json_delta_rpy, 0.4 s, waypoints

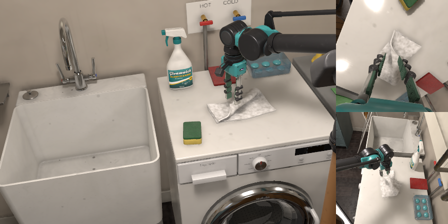R 361 671 941, 1 2 -100, 34 94 3, 38. Camera -796 -5 1854, 61 53 -59, 60 -79 -9

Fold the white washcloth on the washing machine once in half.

{"arm": {"position": {"x": 96.5, "y": 38.1, "z": -3.2}, "rotation": {"roll": -1.3, "pitch": 0.6, "yaw": 28.4}, "grip": 0.34}}
